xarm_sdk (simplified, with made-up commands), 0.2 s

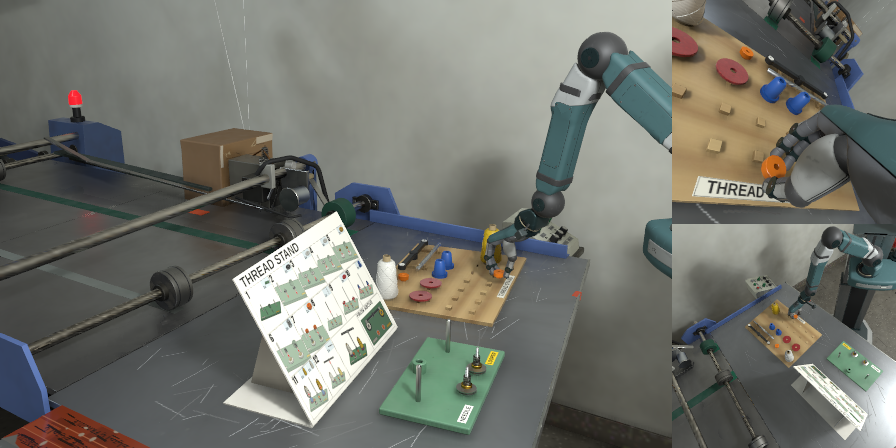R 302 -419 51, 0 0 -100, 47 -88 0, 19, tips 15 28 124, 24 64 126, 6 61 125. Base. Camera 1010 1162 757, -17 -93 -32, -98 18 -2
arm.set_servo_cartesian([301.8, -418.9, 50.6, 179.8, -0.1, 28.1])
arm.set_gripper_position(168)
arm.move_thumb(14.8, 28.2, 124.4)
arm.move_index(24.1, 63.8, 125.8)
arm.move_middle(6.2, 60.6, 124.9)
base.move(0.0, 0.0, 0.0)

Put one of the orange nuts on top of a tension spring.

arm.set_servo_cartesian([325.0, -378.5, 66.4, 179.8, -0.1, 33.1])
arm.set_gripper_position(36)
arm.move_thumb(15.8, 36.7, 122.3)
arm.move_index(23.1, 58.7, 124.2)
arm.move_middle(6.3, 59.1, 124.4)
